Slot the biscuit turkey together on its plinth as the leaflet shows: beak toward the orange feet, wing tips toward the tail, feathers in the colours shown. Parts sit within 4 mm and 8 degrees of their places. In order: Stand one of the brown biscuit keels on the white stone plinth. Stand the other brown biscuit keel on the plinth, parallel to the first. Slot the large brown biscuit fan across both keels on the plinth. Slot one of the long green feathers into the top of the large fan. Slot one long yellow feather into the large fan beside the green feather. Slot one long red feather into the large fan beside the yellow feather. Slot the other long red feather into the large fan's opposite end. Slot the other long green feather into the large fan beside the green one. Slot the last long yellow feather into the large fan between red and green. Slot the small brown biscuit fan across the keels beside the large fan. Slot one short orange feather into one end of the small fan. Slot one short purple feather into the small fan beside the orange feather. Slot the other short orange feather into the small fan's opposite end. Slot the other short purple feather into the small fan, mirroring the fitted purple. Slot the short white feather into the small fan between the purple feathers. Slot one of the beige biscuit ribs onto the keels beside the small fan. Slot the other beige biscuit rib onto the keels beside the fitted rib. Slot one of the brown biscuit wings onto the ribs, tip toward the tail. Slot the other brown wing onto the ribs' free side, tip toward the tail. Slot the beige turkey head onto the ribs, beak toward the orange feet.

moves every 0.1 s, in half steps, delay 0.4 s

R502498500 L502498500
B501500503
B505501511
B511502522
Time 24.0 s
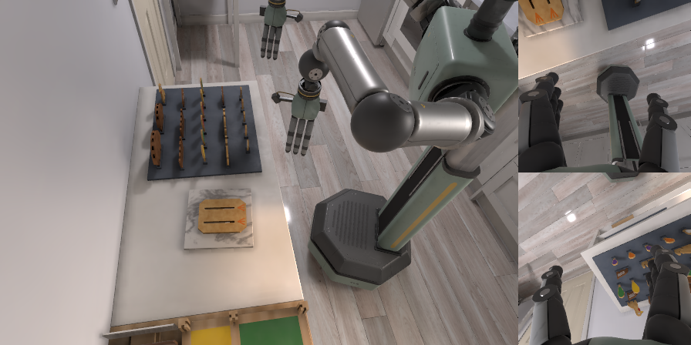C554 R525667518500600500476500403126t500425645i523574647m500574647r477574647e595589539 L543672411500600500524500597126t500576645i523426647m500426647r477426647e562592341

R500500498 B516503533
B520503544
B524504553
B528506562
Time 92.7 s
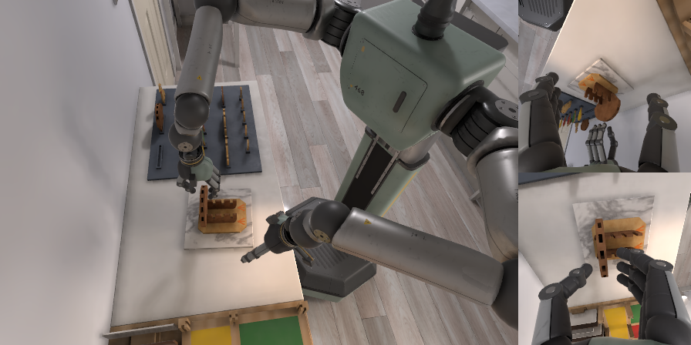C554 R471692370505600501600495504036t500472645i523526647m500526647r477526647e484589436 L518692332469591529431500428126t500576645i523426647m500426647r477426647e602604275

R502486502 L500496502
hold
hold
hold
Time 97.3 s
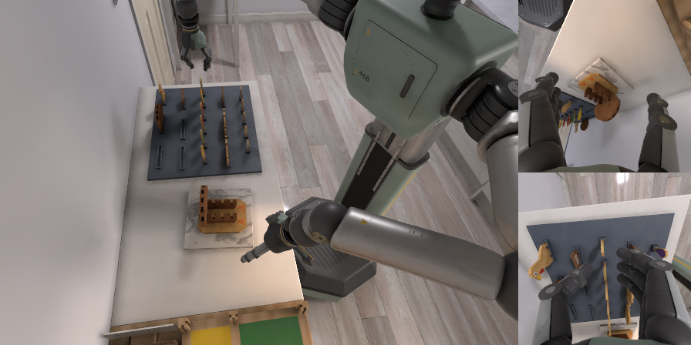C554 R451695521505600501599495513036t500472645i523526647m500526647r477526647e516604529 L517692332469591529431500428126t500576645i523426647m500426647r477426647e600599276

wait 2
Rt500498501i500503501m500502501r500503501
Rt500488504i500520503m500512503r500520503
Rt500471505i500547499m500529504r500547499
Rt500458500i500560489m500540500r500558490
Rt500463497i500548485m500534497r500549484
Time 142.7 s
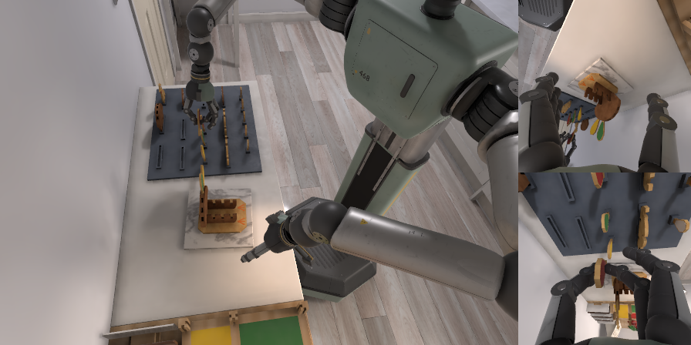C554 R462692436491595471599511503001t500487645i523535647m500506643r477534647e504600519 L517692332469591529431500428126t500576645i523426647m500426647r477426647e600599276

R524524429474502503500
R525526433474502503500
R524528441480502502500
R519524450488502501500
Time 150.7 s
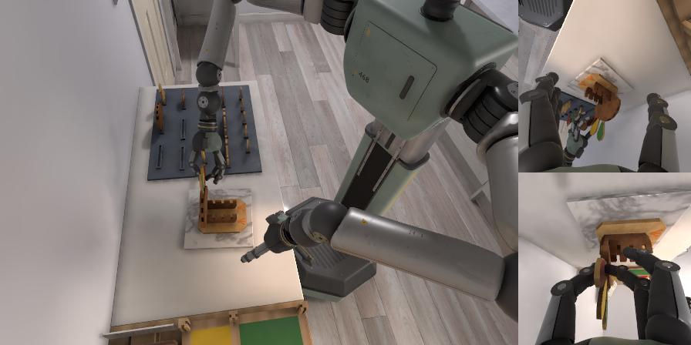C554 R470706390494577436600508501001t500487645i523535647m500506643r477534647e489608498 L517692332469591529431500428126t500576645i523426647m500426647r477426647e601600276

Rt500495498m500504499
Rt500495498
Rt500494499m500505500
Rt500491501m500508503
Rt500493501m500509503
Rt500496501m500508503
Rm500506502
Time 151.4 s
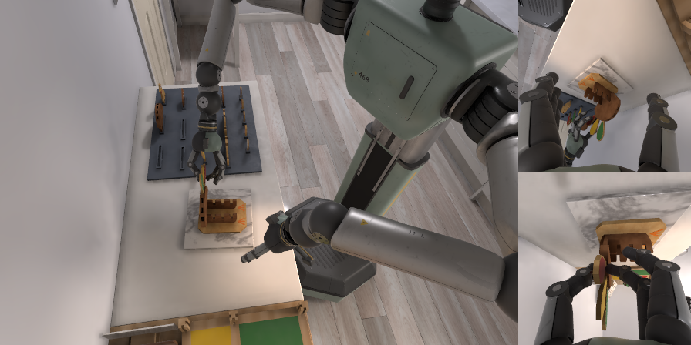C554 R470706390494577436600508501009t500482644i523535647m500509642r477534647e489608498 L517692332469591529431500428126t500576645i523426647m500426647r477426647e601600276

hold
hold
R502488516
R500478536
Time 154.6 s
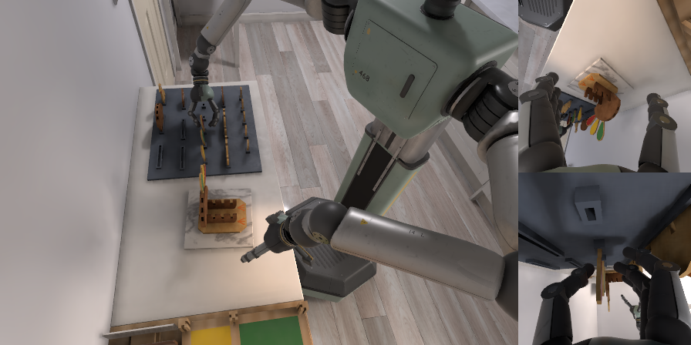C554 R460723466510568428599499513028t500475645i523535647m500521646r477534647e507611521 L517692332469591529431500428126t500576645i523426647m500426647r477426647e600599276

R502496498
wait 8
R498496498
R496496498
hold
hold
R502498500
hold
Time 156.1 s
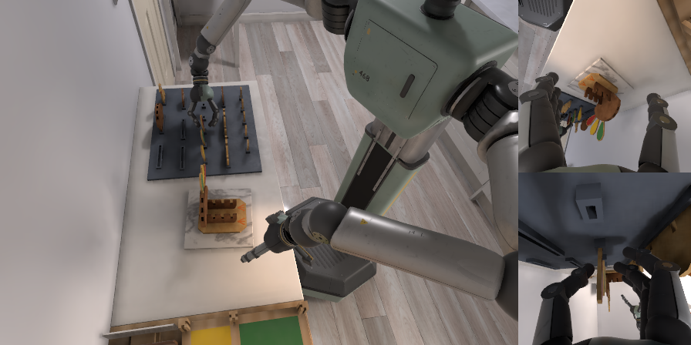C554 R459723466510569428599499513028t500475645i523535647m500521646r477534647e507611521 L517692332469591529431500428126t500576645i523426647m500426647r477426647e600599276

Rt500508500m500496501
Rt500507501m500492498
Rt500508500m500491497
Rt500507500m500491497
Rm500493498
Rm500493498
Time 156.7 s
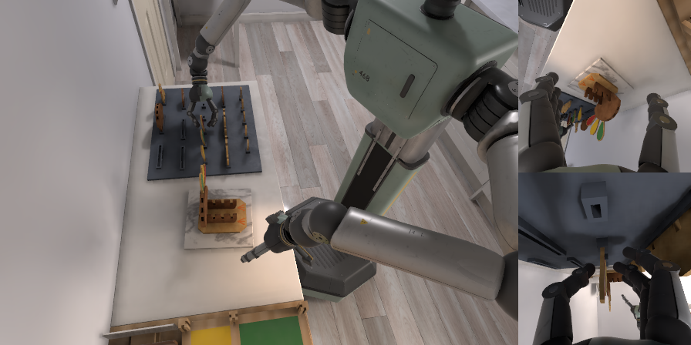C554 R459723466510568428599499513024t500478645i523535647m500520647r477534647e507611521 L517692332469591529431500428126t500576645i523426647m500426647r477426647e600599276

Rm500494498
Rm500494498
Rt500502499m500494498
Rt500504499m500493498
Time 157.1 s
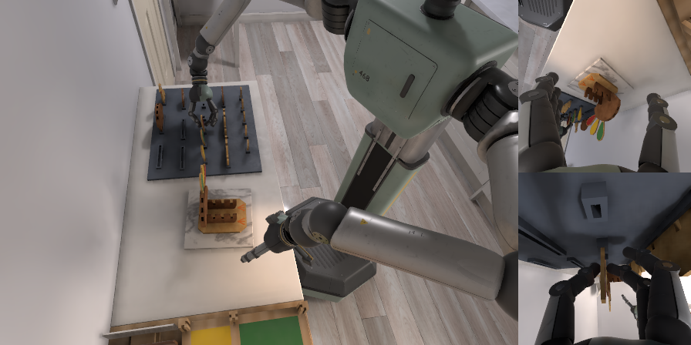C554 R459723466510568428599499513006t500486645i523535647m500509643r477534647e507611520 L517692332469591529431500428126t500576645i523426647m500426647r477426647e600599276

Rt500505498m500493497
Rt500506497m500492496
Rt500507497
R502494500t500508497m500492496
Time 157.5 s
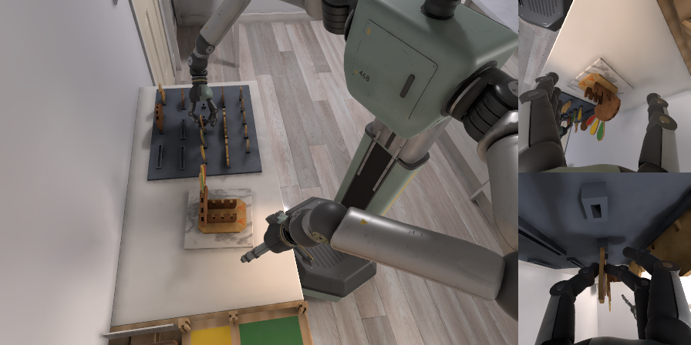C554 R459723466510568428599499513002t500486645i523535647m500506643r477534647e507611521 L517692332469591529431500428126t500576645i523426647m500426647r477426647e600599276

R502478500
R502460498
R503436494
R505418493
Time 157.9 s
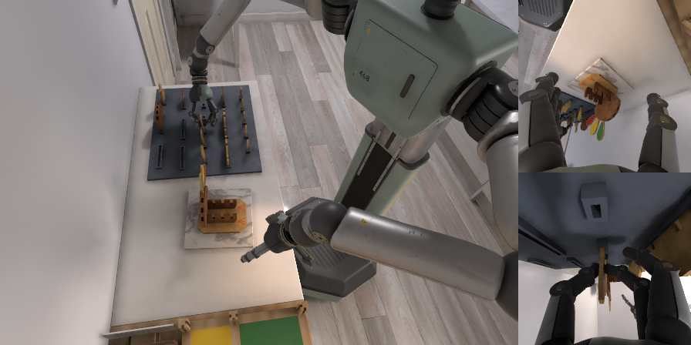C554 R459723466510568428599499513001t500486645i523535647m500505643r477534647e507611521 L517692332469591529431500428126t500576645i523426647m500426647r477426647e600599276

R503408490
R500412484
R502428466504500500500
R508444445508500501500
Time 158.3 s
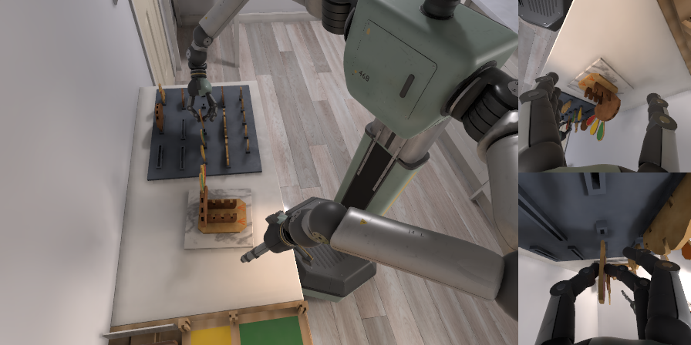C554 R459713465509569428599500513001t500487645i523535647m500505643r477534647e510608524 L517692332469591529431500428126t500576645i523426647m500426647r477426647e600599276

R510458426510500501500
R511464418510500501500
R513466416510500503500
R513462416510500503500
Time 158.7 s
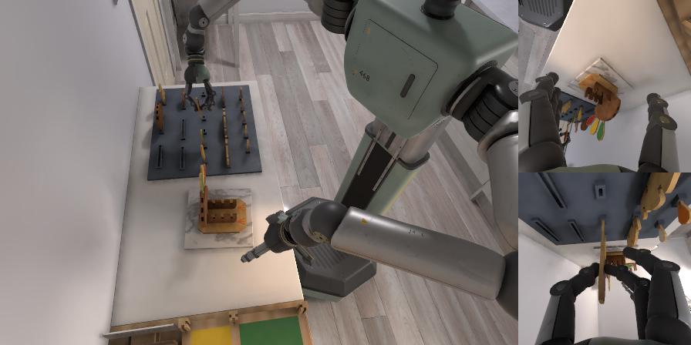C554 R459696460509570429599500512001t500487645i523535647m500505643r477534647e517604530 L518692332469591529431500428126t500576645i523426647m500426647r477426647e600599276

R513464420512502503500
R513466418512502503500
R513466418512500503500
R513464418512500503500
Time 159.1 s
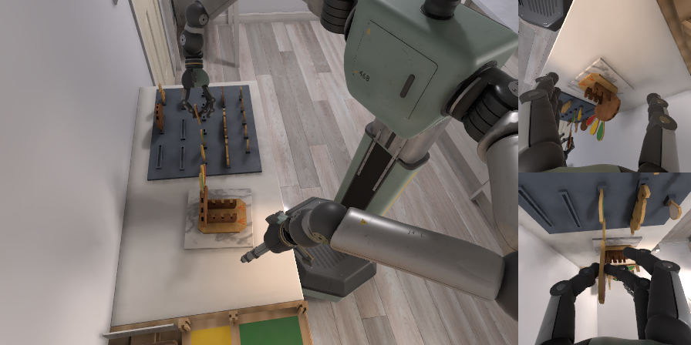C554 R461689443508576435599500512001t500487645i523535647m500505643r477534647e516603529 L517692332469591529431500428126t500576645i523426647m500426647r477426647e600599276

R511464418515502504500e448484447
R511464416515502504500
R513464418517502504500
R515464416517502504500
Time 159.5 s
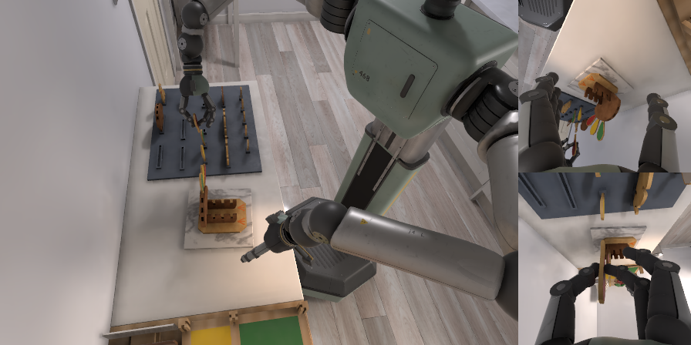C554 R463682425506582443599501511001t500487645i523535647m500505643r477534647e508603523 L517692332469591529431500428126t500576645i523426647m500426647r477426647e600599276

R513464414517502504500e443470406
R513466416517500504500
R513464416517500504500
R513470418517502504500
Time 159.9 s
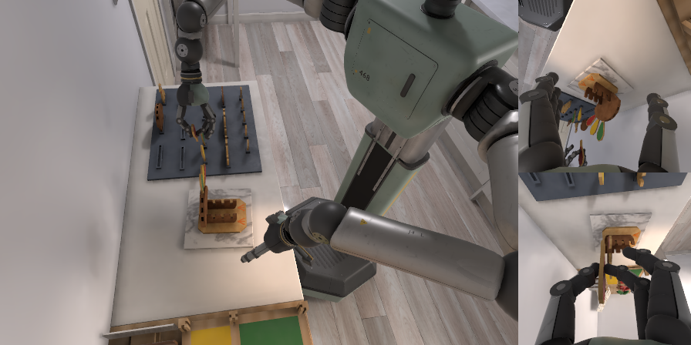C554 R464675408503588452599502510001t500487645i523535647m500505643r477534647e497599510 L517692332469591529431500428126t500576645i523426647m500426647r477426647e600599276

R513484414519502506500
R512498412523502506500
R514504412525502505500e489458344
R517508414527502507500e507450340
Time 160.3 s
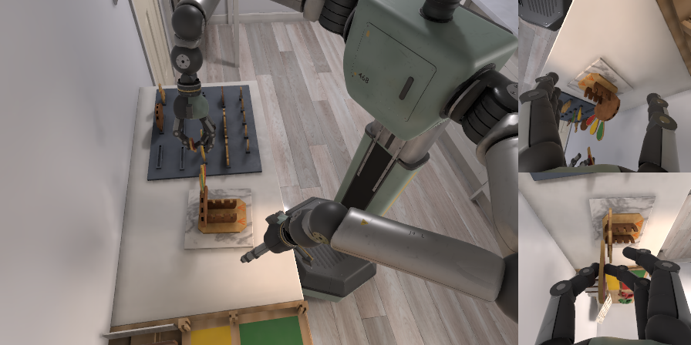C554 R466668389500593464599504510001t500487645i523535647m500505643r477534647e486593490 L517692332469591529431500427126t500576645i523426647m500426647r477426647e601600276

R515514418525502507500e523456343
R514526424525504507500
R510538428523504508500e540506355
R511554434521502506500e551516362
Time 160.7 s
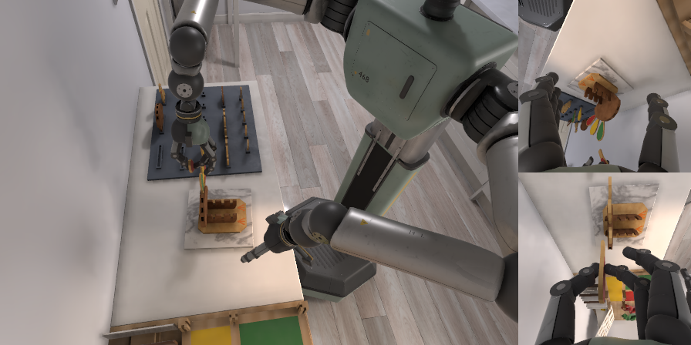C554 R468668371496598480599506509001t500487645i523535647m500505643r477534647e480585461 L517692332469591529431500428126t500576645i523426647m500426647r477426647e601599276

R509562439519500506500e560526369
R510562443519502506500
R511570453519502506500
R510574467519502506500
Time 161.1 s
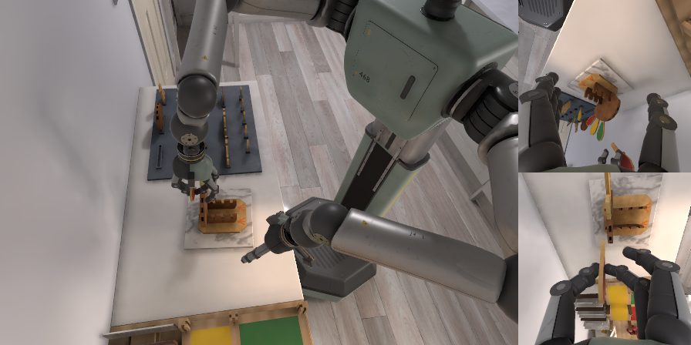C554 R470675354492600499599508508001t500487645i523535647m500505643r477534647e486580428 L518692331469590529431500428126t500576645i523426647m500426647r477426647e601599276

R506566485515500506500
R504550498511500505500
R501536508506502503500
R503524510504500502500
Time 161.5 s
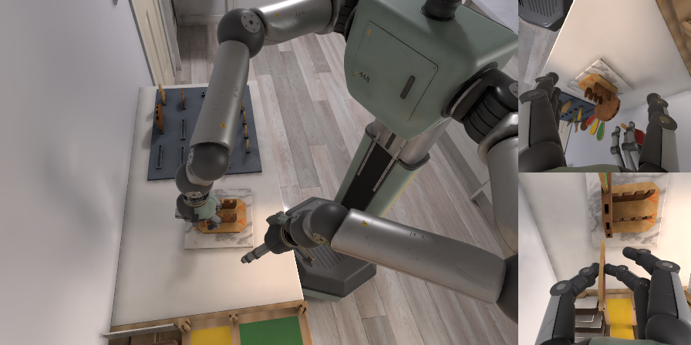C554 R472690343488598514599510508001t500487645i523535647m500505643r477534647e500590401 L518692331469590529431500428126t500576645i523426647m500426647r477426647e601599276

hold
R503502506500500502500
hold
R503498506
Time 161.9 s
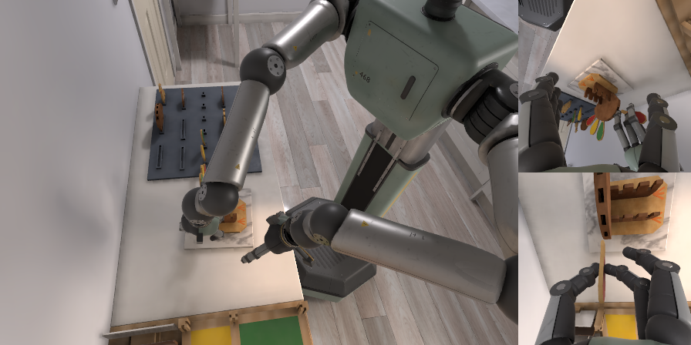C554 R472701341486597522599512509001t500487645i523535647m500505643r477534647e512603389 L518692331469590529431500428126t500576645i523426647m500426647r477426647e600599276

hold
hold
R503498508
R503498512
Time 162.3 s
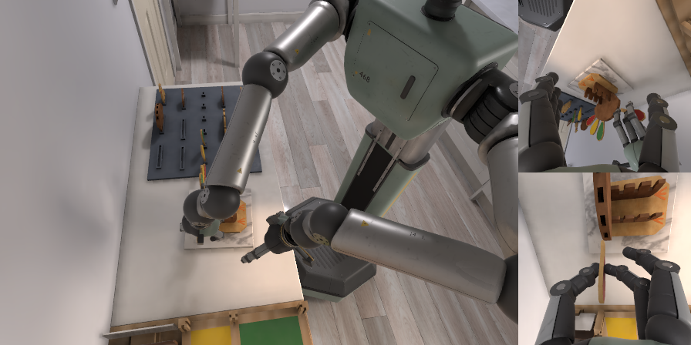C554 R472702341486596523599513509001t500487645i523535647m500505643r477534647e513605388 L518692331469590529431500428126t500576645i523426647m500426647r477426647e600599276

hold
R501498508
hold
hold
hold
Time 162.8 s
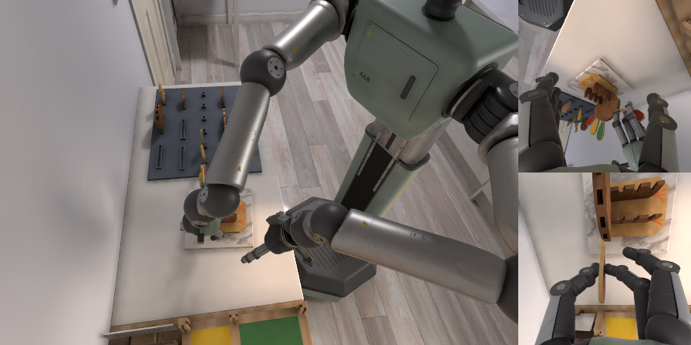C554 R472702342486596523599513509001t500487645i523535647m500505643r477534647e512604389 L518692331469590529431500428126t500576645i523426647m500426647r477426647e600599276

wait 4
R503498506498500498500
R505498508497500494500
R505498508499500492500
R505500508499500494500
R505500508
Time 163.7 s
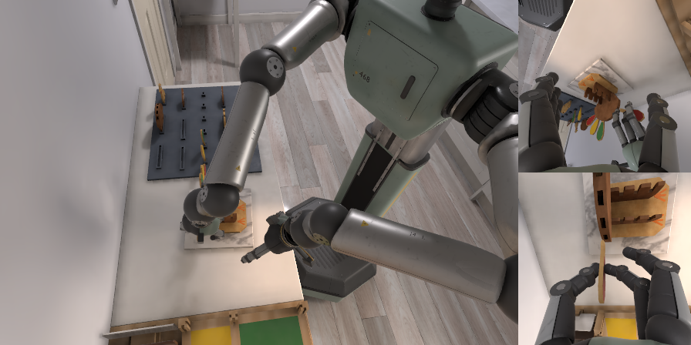C554 R472702342486596523599513509001t500487645i523535647m500505643r477534647e512604389 L518692331469590529431500428126t500576645i523426647m500426647r477426647e600599276

R503500510
R503500510
hold
R501498508
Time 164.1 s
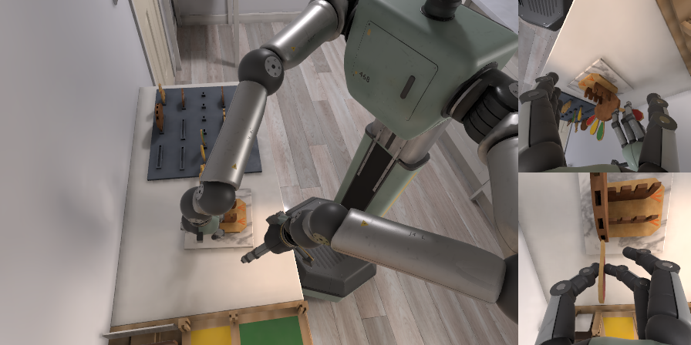C554 R473702343490597522599508509001t500487645i523535647m500505643r477534647e511604389 L518692331469590529431500428126t500576645i523426647m500426647r477426647e600599276

hold
hold
hold
hold
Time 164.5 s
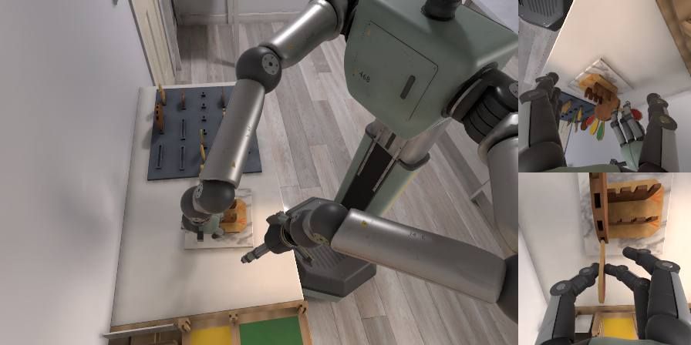C554 R473702343490597522599508509001t500487645i523535647m500505643r477534647e510604390 L518692331469590529431500428126t500576645i523426647m500426647r477426647e600599276

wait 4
R503500506
R503500508
R501500510
R501500510
R501502510
R501502512
R503502512
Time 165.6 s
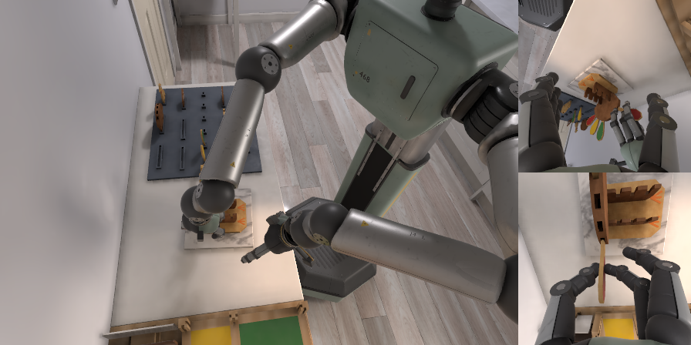C554 R473703344490597522599508509001t500487645i523535647m500505643r477534647e510604391 L518692331469590529431500428126t500576645i523426647m500426647r477426647e601599276

R501502512
R501502512
R501502512
R501504512
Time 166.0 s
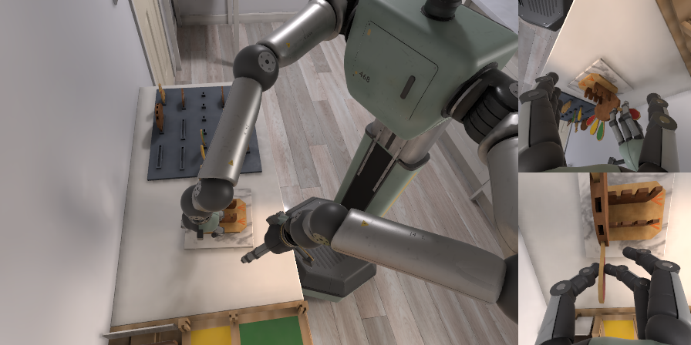C554 R473703345490597522599508509001t500487645i523535647m500505643r477534647e508603392 L518692331469590529431500428126t500576645i523426647m500426647r477426647e600599276

R502504514
R502504514
R501502512
R503502512
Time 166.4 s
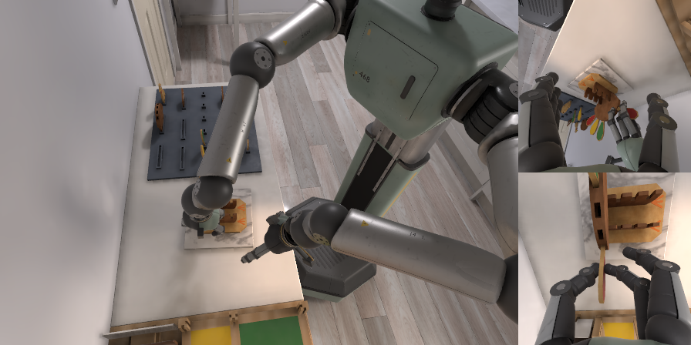C554 R473704346490597522599508509001t500487645i523535647m500505643r477534647e506603394 L518692331469590529431500428126t500576645i523426647m500426647r477426647e601599276

R503500510
R501500508
R501500508
R501500508
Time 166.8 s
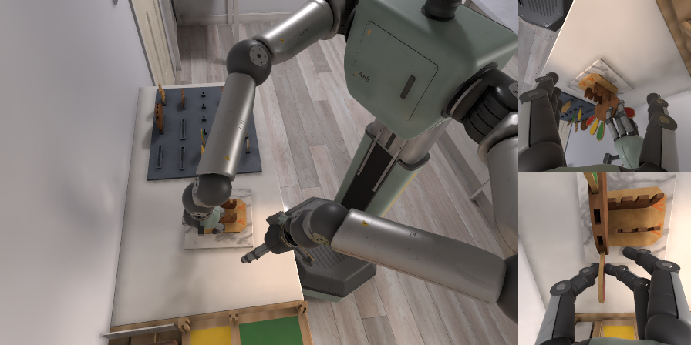C554 R473705348490597522599508509001t500487645i523535647m500505643r477534647e504603395 L518692331469590529431500428126t500576645i523426647m500426647r477426647e601599276

hold
hold
hold
hold
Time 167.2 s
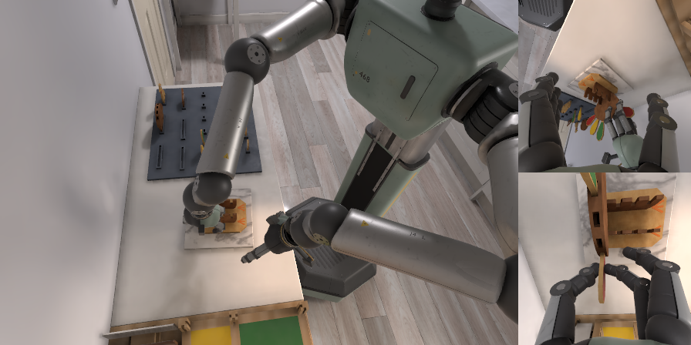C554 R473706349490597522599508509001t500487645i523535647m500505643r477534647e503603396 L518692331469590529431500428126t500576645i523426647m500426647r477426647e601599276

hold
R502500504
hold
R500500504
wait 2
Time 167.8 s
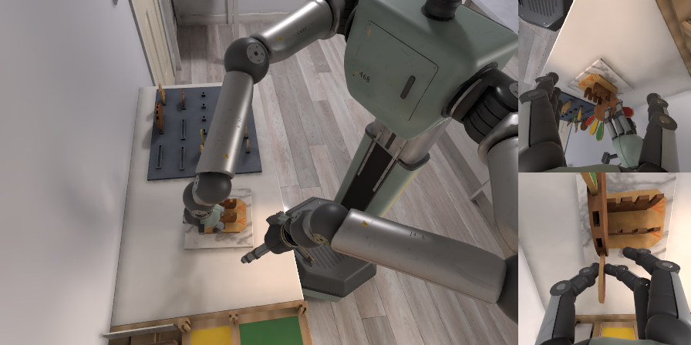C554 R473706349490597522599508509001t500487645i523535647m500505643r477534647e503603397 L518692331469590529431500428126t500576645i523426647m500426647r477426647e601599276

hold
hold
hold
hold
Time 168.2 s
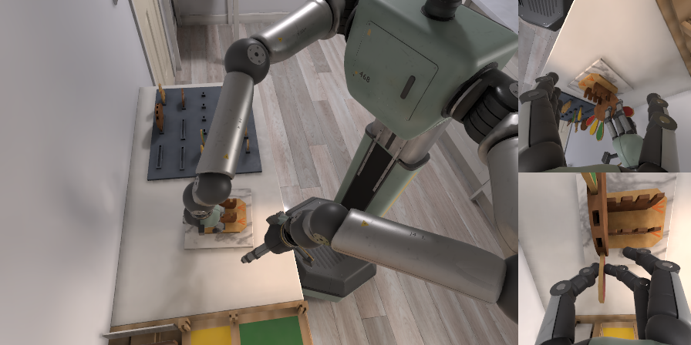C554 R473706349490597522599508509001t500487645i523535647m500505643r477534647e504603396 L518692331469590529431500428126t500576645i523426647m500426647r477426647e601599276

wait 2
Rt500494499m500505500
Rt500495498m500504499
Rt500495498
Rt500493499m500506501
R502498504t500492501m500508503
Rt500494502m500508503
Rm500508503
Rm500506502
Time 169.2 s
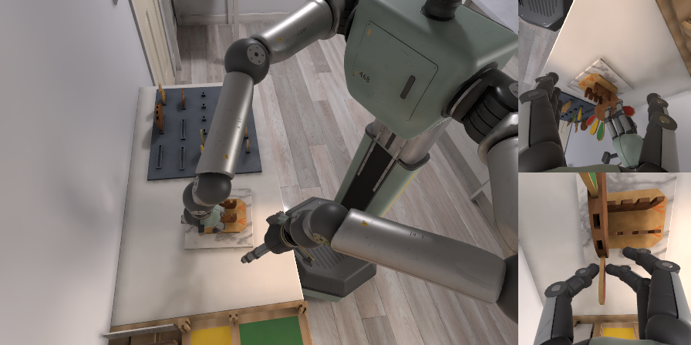C554 R473706349490597522599508509009t500482643i523535647m500509642r477534647e504603396 L518692331469590529431500428126t500576645i523426647m500426647r477426647e601599276

hold
Rm500502501
hold
hold
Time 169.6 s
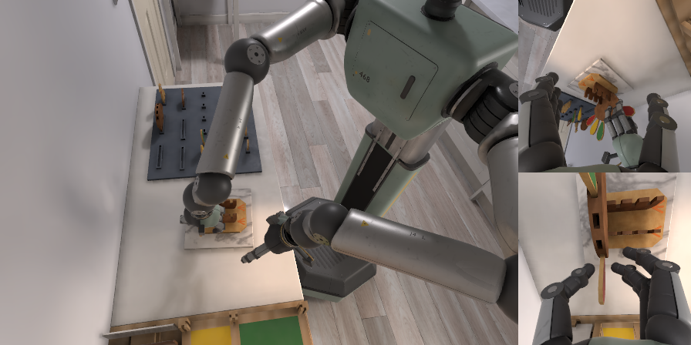C554 R473706349490597522599508509025t500476645i523535647m500518645r477534647e504603396 L518692331469590529431500428126t500576645i523426647m500426647r477426647e601599276

R500478504
R500456504
R503432506
R503418510
R499414524498500498500e483432528
R499422544e475422547
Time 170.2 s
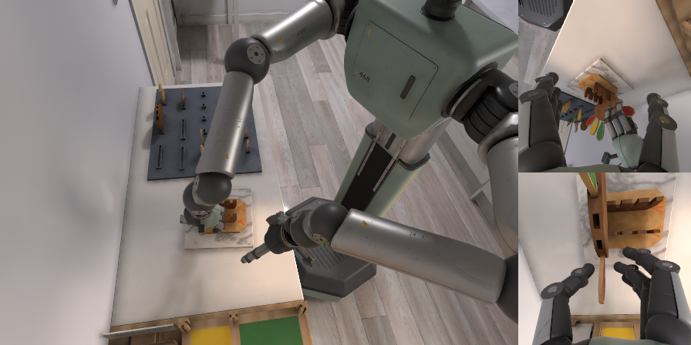C554 R473705349490597522599508509029t500475645i523535647m500521647r477534647e503602397 L518692331469590529431500428126t500576645i523426647m500426647r477426647e601599276

R495432563496500496500
R494442571496500496500
R491460581496500496500
R490474588496500496500e464468591
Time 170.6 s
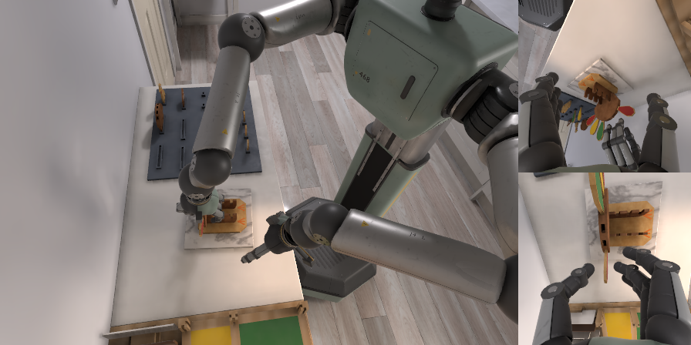C554 R473688351490597521599508509029t500475645i523535647m500521647r477534647e500589402 L518692331469590529431500428126t500576645i523426647m500426647r477426647e601599276

R488488592494498497500
R488496594493498495500
R486506594493500495500
R486516590496500496500
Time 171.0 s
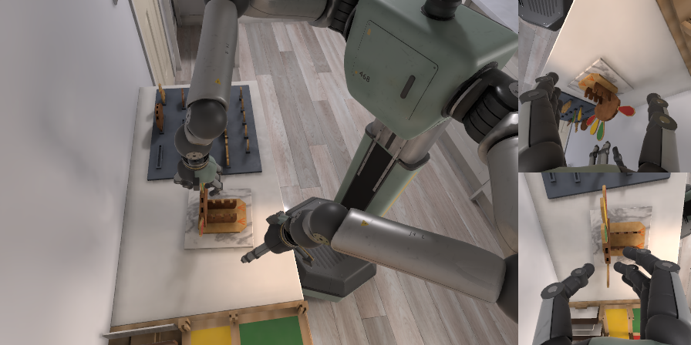C554 R471676365491598517599507509029t500475645i523535647m500521647r477534647e491576420 L518692331469590529431500428126t500576645i523426647m500426647r477426647e600599276

R488528588494498497500
R491534583494498497500
R491536585494500497500
R491534585491498495500
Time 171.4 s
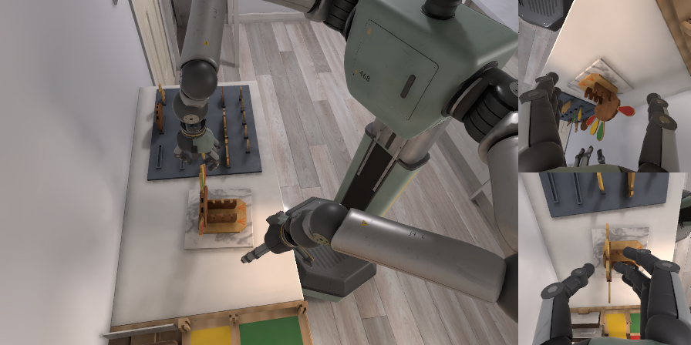C554 R469676385494599512599505509029t500475645i523535647m500521647r477534647e484573443 L518692331469590529431500428126t500576645i523426647m500426647r477426647e601599276

R491534585491498495500
R491536585494500497500
R491538585494498497500e513542585
R491536583494498497500e518554589
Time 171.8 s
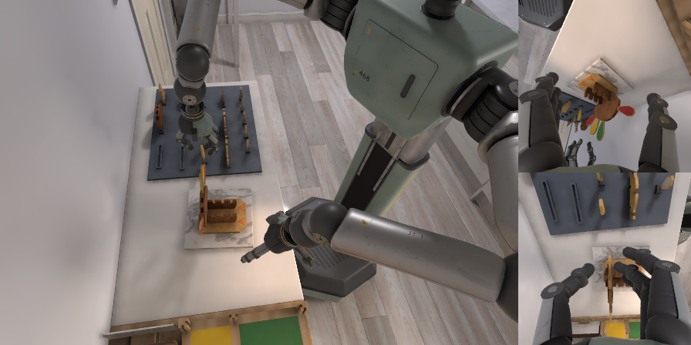C554 R466683404496600508599503510029t500475645i523535647m500521647r477534647e482578463 L518692331469590529431500428126t500576645i523426647m500426647r477426647e600599276

R493534585494500497500
R493534583496500498500e528540575
R494538575496498498500
R495546565
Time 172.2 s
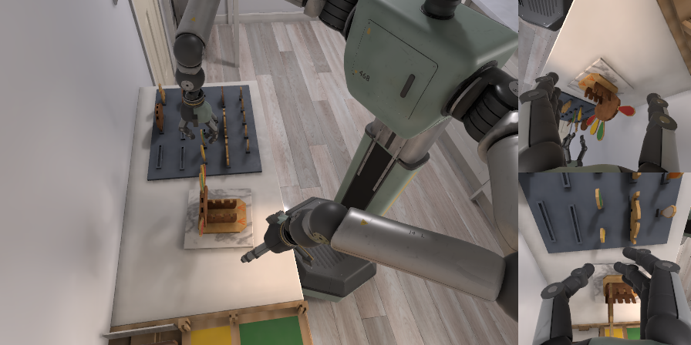C554 R464691422500600502599500511029t500475645i523535647m500521647r477534647e484585483 L518692332469591529431500428126t500576645i523426647m500426647r477426647e600599276

R499562542498500500500e509540523
R503578524
R503576510
R504562500
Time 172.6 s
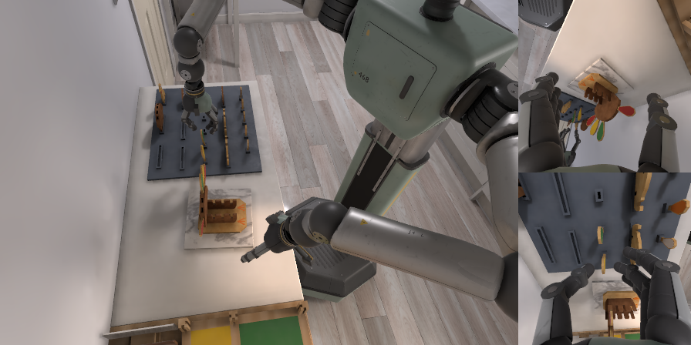C554 R462699440502600497599499512029t500475645i523535647m500521647r477534647e491594501 L518692332469591529431500428126t500576645i523426647m500426647r477426647e601600276

R504546498
R504532500
R502516500
hold
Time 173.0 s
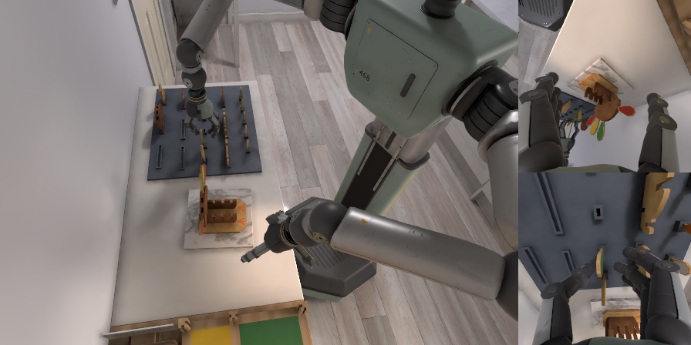C554 R462715446502600497599498512029t500475645i523535647m500521647r477534647e491602503 L518692332469591529431500428126t500576645i523426647m500426647r477426647e600599276

hold
hold
hold
hold
